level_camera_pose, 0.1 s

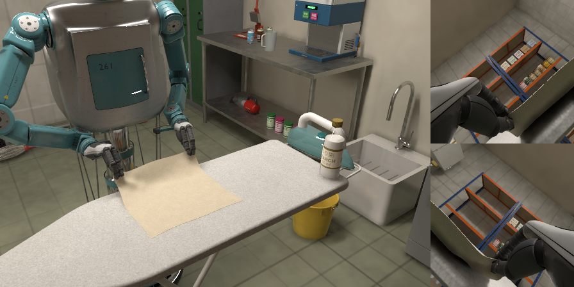R -303 630 1003, 53 64 -55, 45 -76 -47, 0, tips 15 39 125, 22 50 125, 3 46 125. L -89 631 1147, 30 65 -70, -26 76 59, 0, tips 16 -39 125, 21 -48 125, 6 -48 125. Camera 1564, 0 46 89, 100 0 0
R424657501553564445545424453000t500500500i500500500m500500500 L478658537530565430474576559000t500500500i500500500m500500500

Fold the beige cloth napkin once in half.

R424656500553564445544423453000t504535482i496477488m502489493 L478656537530564430474576559000t504465482i497522488m499511493
